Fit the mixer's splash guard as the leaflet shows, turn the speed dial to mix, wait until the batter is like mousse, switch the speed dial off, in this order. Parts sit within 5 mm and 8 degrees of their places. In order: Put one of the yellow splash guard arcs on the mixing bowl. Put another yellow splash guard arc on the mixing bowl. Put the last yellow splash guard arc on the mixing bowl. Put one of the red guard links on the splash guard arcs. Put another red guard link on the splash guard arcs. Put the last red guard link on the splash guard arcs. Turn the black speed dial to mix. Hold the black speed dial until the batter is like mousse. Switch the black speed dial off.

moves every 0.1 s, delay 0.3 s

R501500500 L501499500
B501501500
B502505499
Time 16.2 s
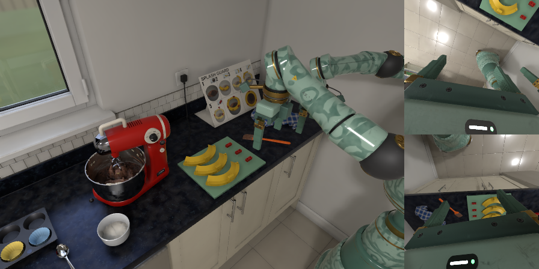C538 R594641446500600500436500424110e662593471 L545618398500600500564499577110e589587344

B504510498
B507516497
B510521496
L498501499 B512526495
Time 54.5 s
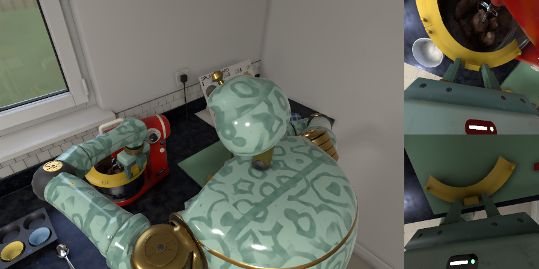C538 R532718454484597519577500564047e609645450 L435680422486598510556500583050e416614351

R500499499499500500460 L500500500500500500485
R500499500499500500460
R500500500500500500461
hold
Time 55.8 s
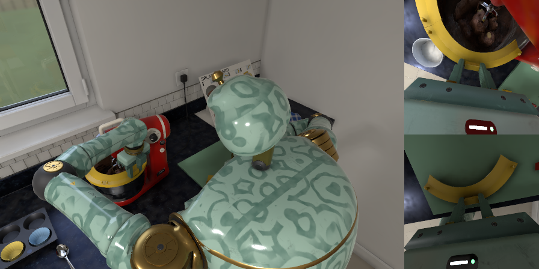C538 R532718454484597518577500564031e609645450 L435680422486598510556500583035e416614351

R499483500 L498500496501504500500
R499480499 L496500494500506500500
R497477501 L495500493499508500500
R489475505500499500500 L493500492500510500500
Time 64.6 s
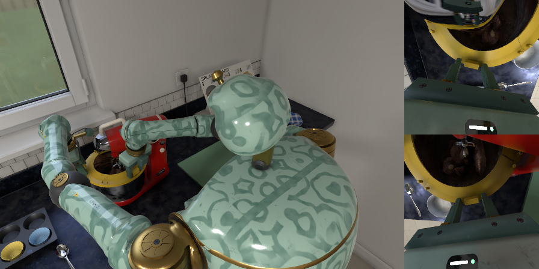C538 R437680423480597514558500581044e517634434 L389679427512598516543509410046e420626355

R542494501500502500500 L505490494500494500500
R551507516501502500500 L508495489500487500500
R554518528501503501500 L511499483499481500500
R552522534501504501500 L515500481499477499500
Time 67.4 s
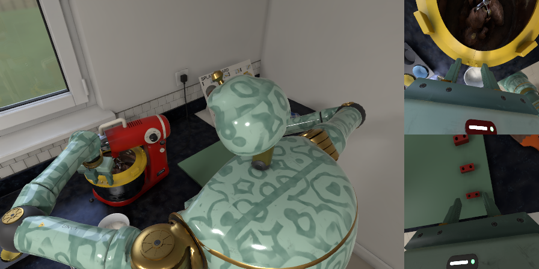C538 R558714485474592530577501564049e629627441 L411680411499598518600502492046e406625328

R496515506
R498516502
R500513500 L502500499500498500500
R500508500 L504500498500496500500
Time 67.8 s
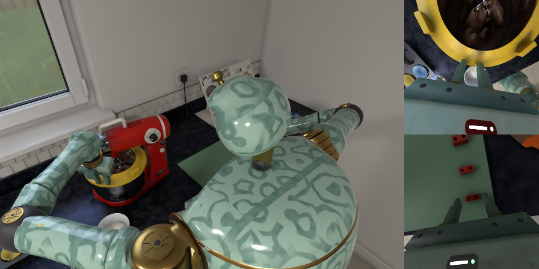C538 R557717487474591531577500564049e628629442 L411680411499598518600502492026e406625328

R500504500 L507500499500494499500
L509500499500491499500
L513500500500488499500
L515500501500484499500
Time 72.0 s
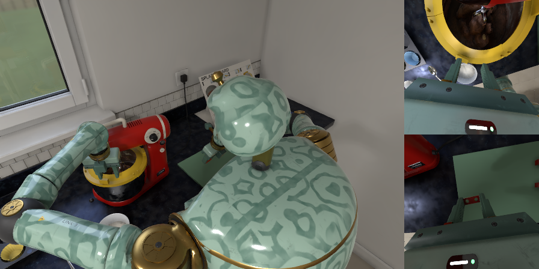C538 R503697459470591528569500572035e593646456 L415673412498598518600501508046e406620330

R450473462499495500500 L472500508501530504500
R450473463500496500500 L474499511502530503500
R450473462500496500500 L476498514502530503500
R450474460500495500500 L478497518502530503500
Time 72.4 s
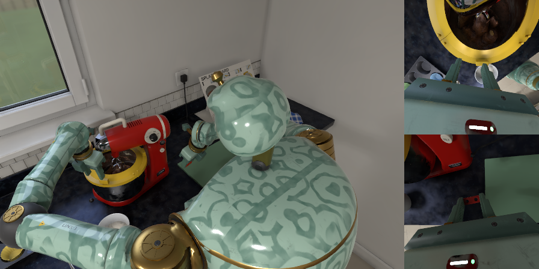C538 R482687442469591526564500577035e567645458 L403673414502598518594505466046e406624329

R451476461500495501500 L480497520502529503500
R454485470500496501500e455493473 L484499521501526502500
R458495481 L489499519501522502500
R466504491 L493498515501517501500
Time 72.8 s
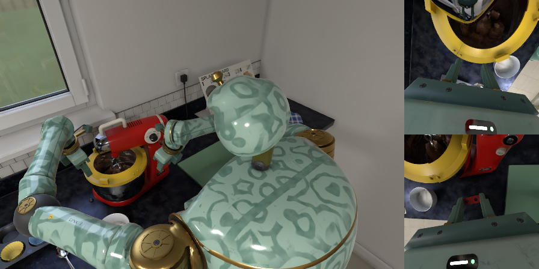C538 R460676426468592524559499581035e541638452 L394672420507598519570508429046e409626337

R475508497500499501500 L495499510500511501500
R486506500 L498499506500505501500
L500499502
hold
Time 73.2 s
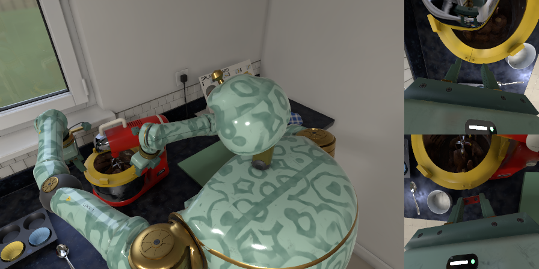C538 R444675419468592523557499582035e525636442 L389672426512598517547509412046e417625351

R501500501 L500499500500500501500
hold
hold
hold
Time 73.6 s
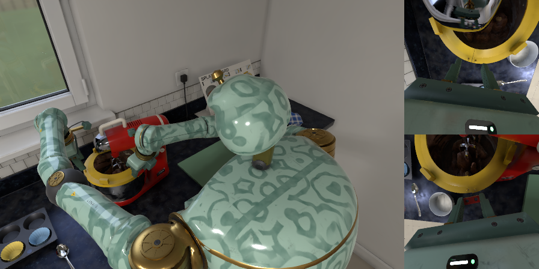C538 R442676419467591523556499583035e523637439 L389672427512598516544510411046e419623355

L501499499
R499500501500504500500 L501502499
R495500503499510500500 L500506499
R492501504500511500500 L500510499
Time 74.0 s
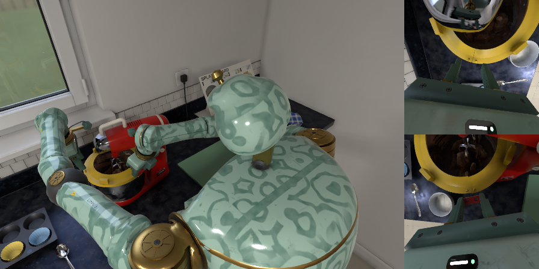C538 R442676419467591523556500583035e523637440 L389672427511598516544510411046e419623355

R491501505500506500500 L501511500
R492501507 L501510500
R494501506 L501509500
R497501504 L500507499
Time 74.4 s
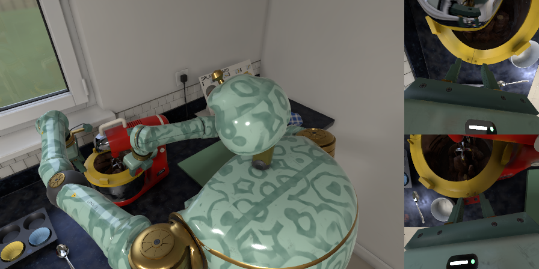C538 R439676421470592526566500576035e520636437 L389675427511598516544510411046e419625354

R498501502 L500505499
R499500501 L500503499
hold
hold
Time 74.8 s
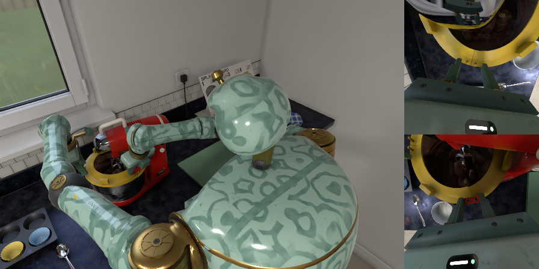C538 R437677423470592526566500575035e519636436 L389679427511598516544510411046e419627354

hold
L500499499
R500501499500501500500
hold
R501502499
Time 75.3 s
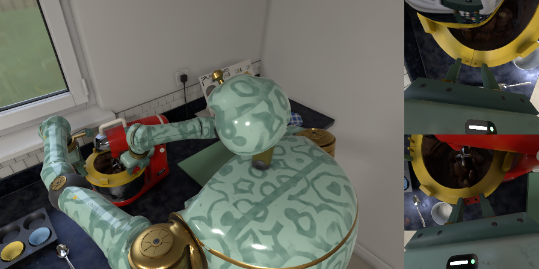C538 R437677423470592526566500575035e519636436 L389679427511598516544510411046e419627354

R501503499
R501503499
R500505499
R500505500
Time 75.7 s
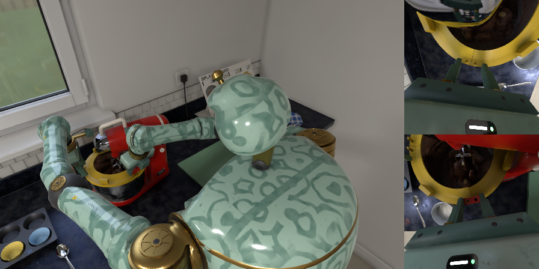C538 R437677423470592527566500575035e519636436 L389679427511598516544510411046e419627354

R500504499
R501504500
hold
hold
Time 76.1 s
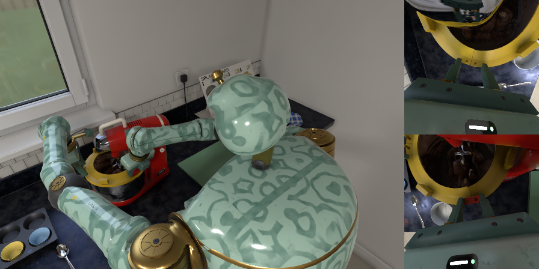C538 R437680423470592526566500575035e519637436 L389679427511598516544510411046e419627354

R500502500500500500500
hold
hold
R500500500
hold
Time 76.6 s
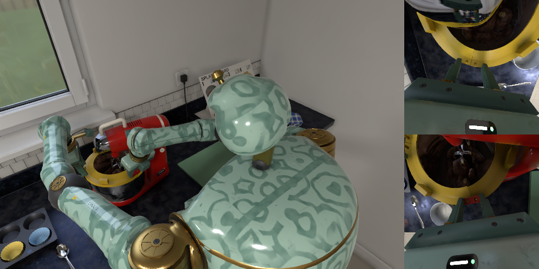C538 R437680423470591527566500575035e519638436 L389679427511598516544510411046e419627354

hold
hold
hold
hold
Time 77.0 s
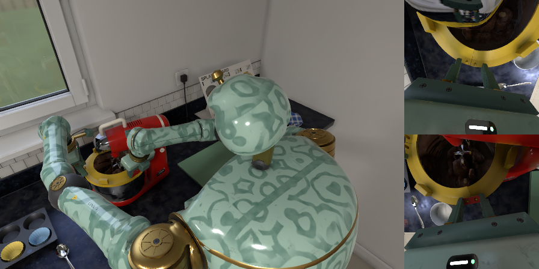C538 R437680423470592527566500575035e519638436 L389679427511598516544510411046e419627354

hold
hold
R500499500500500500514 L500499500500500500480
R500499500500500500511
hold
R501500499
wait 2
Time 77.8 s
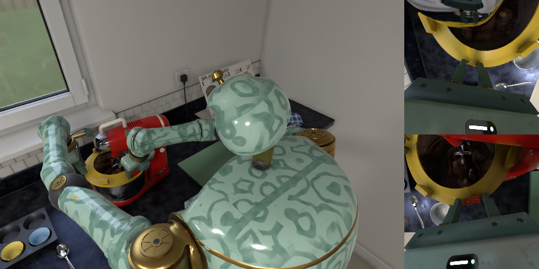C538 R436680423470592527566500575046e519638436 L389679427511598516544510411026e419627354

R501498500500500500503
R503493498 L502500499500499500500
R508487495 L504500497501498500500
R518483491 L504500494501495500500
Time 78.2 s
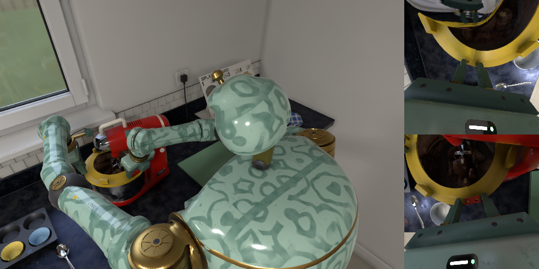C538 R437680423470592527566500575046e519638436 L389679427511598516544510411026e419627354

R529484491 L505500492500492500500
R541495502 L507500491500489500500
R551508516500501500500 L508500490500487499500
R555517527500502499500 L510500488499485499500
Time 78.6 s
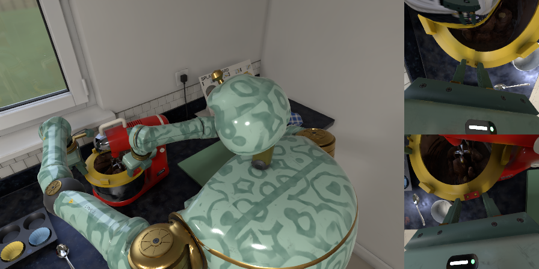C538 R440676421470591527566500575049e521636438 L390679426510598518547511413026e417629351

R554520532500503499500 L512501486499482499500
R552523535e557518522 L515501484499479498500
R552525535499502499500 L516499483499476498500
R551523537499502499500 L519499484498474497500
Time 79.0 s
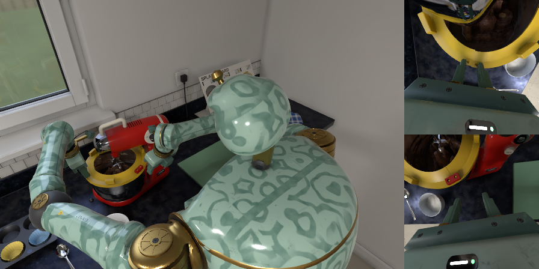C538 R459677426469591527567500574049e536637450 L392680422507598519563510423026e412630342

R550519537500503499500 L522498486498473497500
R551519538 L525500489499473497500
R552521539500502500500 L526500491499472497500
R551523539500502500500 L527499494499472496500
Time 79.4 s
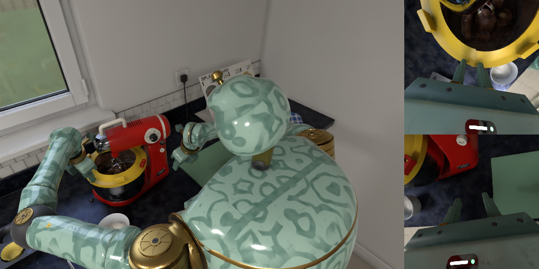C538 R480686441470591528569501572049e561643457 L399680415503598519585508448026e408630332

R548523539500503500500 L527499496499472496500
R547520539 L528499500500473497500
R547515540500502500500 L528499503500473497500
R549510543501502500500 L528498505500472498500
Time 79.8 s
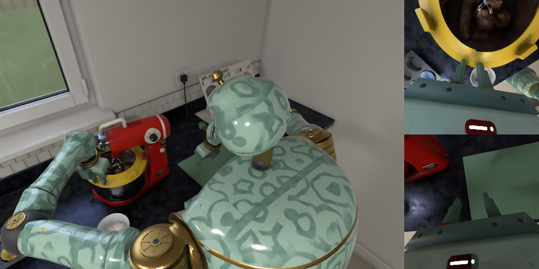C538 R502695457471591528572501570049e588645457 L409680412499598518599503486026e406628328

R550508545501503500500 L528498506500472499500
R550508545 L526498508500472499500
R550510543500502500500 L524499509500473499500
R543513536500502500500 L521499511500474500500
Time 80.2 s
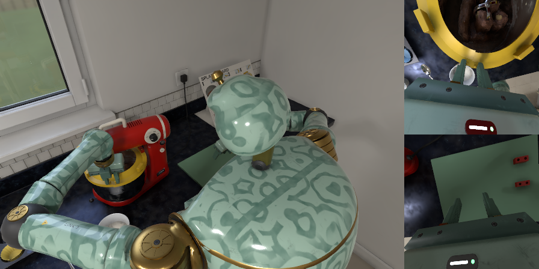C538 R521702474472591529574501568049e607640453 L420680412496598517597500526026e407625331

R533515529 L520499513500477500500
R520518518500501500500 L515500513500480499500
R510518510 L511501512500483499500
R503512503 L508501510500486500500
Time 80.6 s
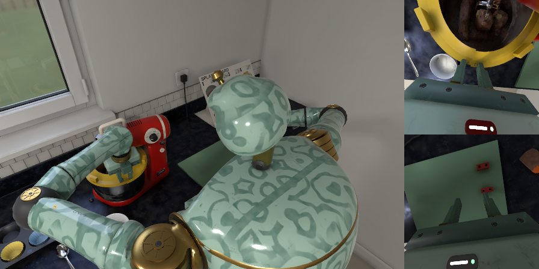C538 R541707492473591530576501565049e619634448 L429679416489598515579500561026e410621340

L507500508500490500500
L505499506501493500500
L503499504501496500500
hold
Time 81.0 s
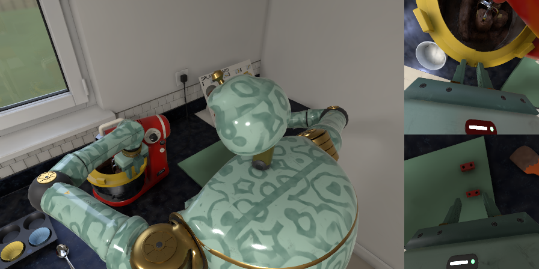C538 R547714498473591530576501565049e619635447 L434680421487598511561499579026e414619348

hold
L500500499500500500500
hold
R500500501
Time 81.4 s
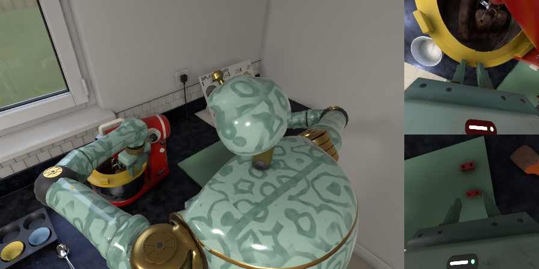C538 R547714497473591531576501565049e619635447 L436680423486598511556499583026e416618351

R498505506
R495511510
R496515508
R499516503
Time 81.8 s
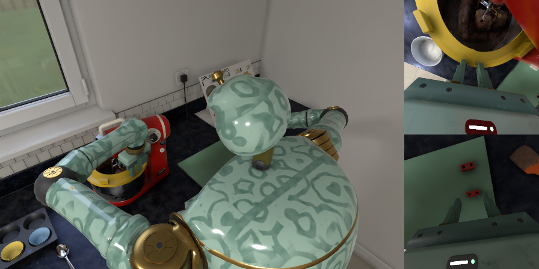C538 R547714498473591531576501565049e619635447 L436680422486598511555499583026e416618351

R500513500
R500508499
R500503500501500500500
hold
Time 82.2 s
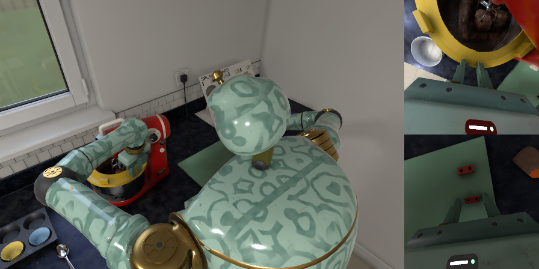C538 R545719501473591530576501565049e616639449 L436680423486598511556499583026e416618351

hold
hold
R501499499500500500460 L500499500500500500518
R500500499500500500460
